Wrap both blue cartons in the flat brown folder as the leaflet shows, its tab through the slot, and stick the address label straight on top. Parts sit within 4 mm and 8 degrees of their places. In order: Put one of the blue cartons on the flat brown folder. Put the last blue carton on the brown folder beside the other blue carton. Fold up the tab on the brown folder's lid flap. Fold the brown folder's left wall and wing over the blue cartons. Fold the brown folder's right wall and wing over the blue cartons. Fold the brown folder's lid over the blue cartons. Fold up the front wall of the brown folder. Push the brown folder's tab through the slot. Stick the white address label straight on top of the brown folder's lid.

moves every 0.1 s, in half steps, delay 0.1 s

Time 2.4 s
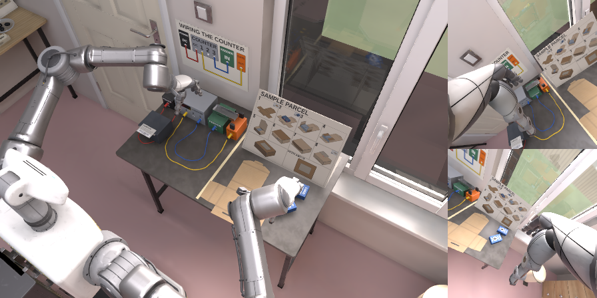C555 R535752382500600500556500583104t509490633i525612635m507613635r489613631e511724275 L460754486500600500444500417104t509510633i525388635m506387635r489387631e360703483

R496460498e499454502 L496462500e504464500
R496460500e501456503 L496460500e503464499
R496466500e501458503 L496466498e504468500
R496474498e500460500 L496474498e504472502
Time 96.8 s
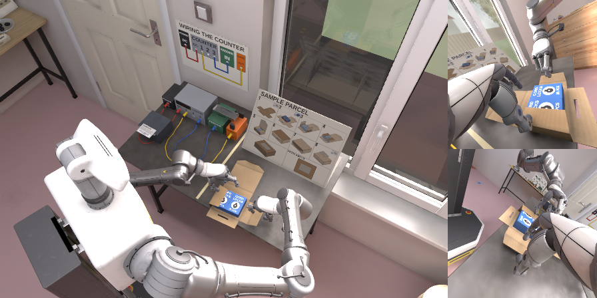C555 R524860420480597511413477544023t515523622i517578623m507547580r489543571e540780331 L492847447537591482407535490047t512492630i516406634m506453580r489456571e365816439

R483504507502500505500
R473500514504500506500
R471498515505500509500
R474498512505500509500
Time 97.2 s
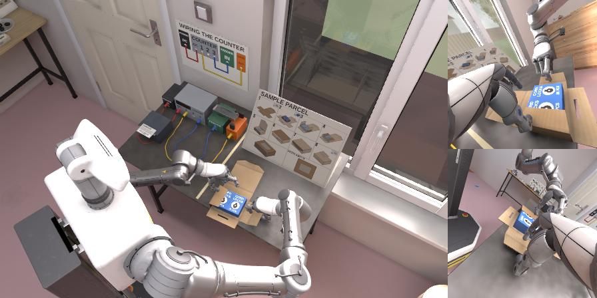C555 R520861422475596513414472544024t515523622i517578623m507547580r489543571e538782333 L492847447537591482407535490047t512492630i516406634m506453580r489456571e365816439

R484498506
R493498501
R495490502501500503500
R495480502503500504500
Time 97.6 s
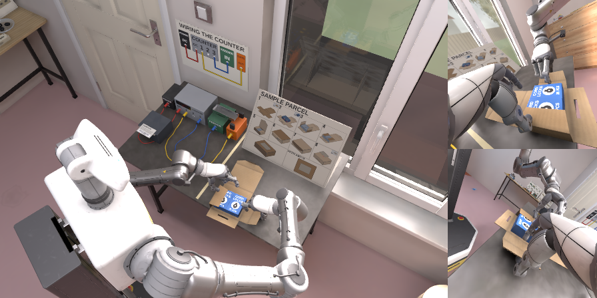C555 R518860423472595514415469543024t515522622i517578623m507547580r489543571e537783332 L492847447537591482407535490047t512492630i516406634m506453580r489456571e365816439

R492474503506498501500
R488474503508496497500
R484476501510494494500
R479476501511492490500
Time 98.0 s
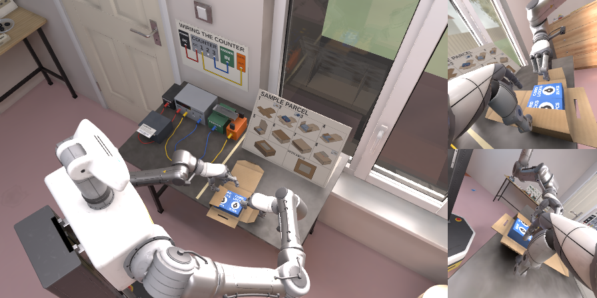C555 R515855424473594518414468540025t515522622i517578623m507547580r489543571e538782329 L492847447537591482407535490047t512492630i516406634m506453580r489456571e365816439

R477480502512492488500
R477484502512494488500t500502500
R486492502508496493500e506492492
R496498500e504494500
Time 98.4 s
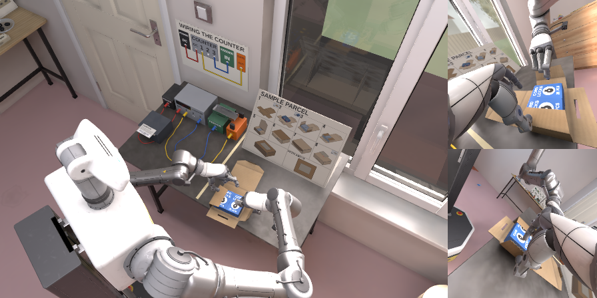C555 R511851425480595525410472533025t515522623i517578623m507547580r489543571e540781326 L492847447537591482407535490047t512492630i516406634m506453580r489456571e365817439

hold
R498498499500500500500t500503499
hold
hold
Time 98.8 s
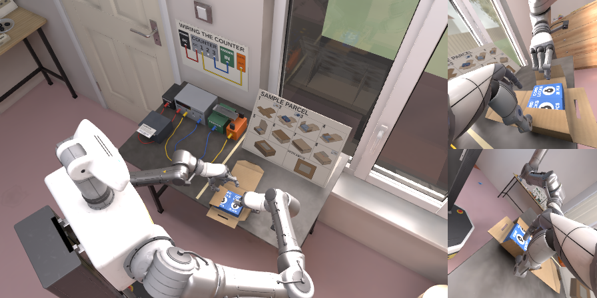C555 R511851425480595525409472532024t515522622i517578623m507547580r489543571e540780326 L492847447537591482407535490047t512492630i516406634m506453580r489456571e365817439

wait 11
Rt500501500
hold
hold
hold
hold
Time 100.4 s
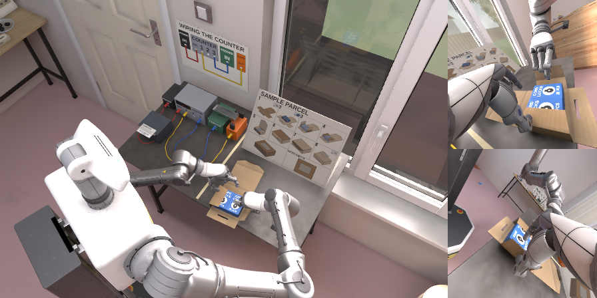C555 R511851425480595526409472532024t515523622i517578623m507547580r489543571e540780326 L492847447537591482407535490047t512492630i516406634m506453580r489456571e365817439

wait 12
Rt500502501
hold
hold
Rt500501500
hold
Rt500501499
hold
hold
hold
hold
hold
hold
hold
hold
hold
Rt500501499
hold
hold
hold
hold
Rt500501500
hold
hold
hold
hold
hold
Rt500501501
hold
hold
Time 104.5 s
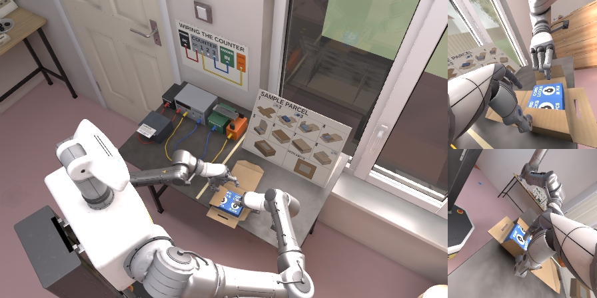C555 R511851425480595526409472532024t515523623i517578623m507547580r489543571e540780326 L492847447537591482407535490047t512492630i516406634m506453580r489456571e365817439

Rt500501500
hold
hold
hold
Rt500501499
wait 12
R490500502501500494500t500498500i500503500
R480500504503498488500t498493503i499507503
R473498500510496489500t497486507i499510506
